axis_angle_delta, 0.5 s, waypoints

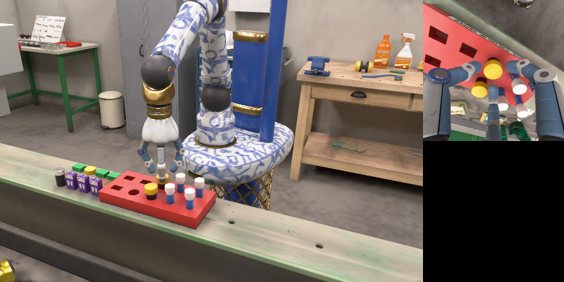R 471 129 77, -1 0 -100, -23 97 0, 43, tips 0 -29 147, 26 15 147, -26 15 147. Base. Camera 1004 664 492, -74 -54 -40, -59 80 2

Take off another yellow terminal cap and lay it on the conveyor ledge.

position: 0.0 0.1 -1.6; rotation: 0.15 0.98 0.09 0.1; gripper: 2.5; thumb: 0.0 0.8 0.0; index: -0.7 -0.4 0.0; middle: 0.7 -0.4 0.0
base: 0.0 0.0 0.0
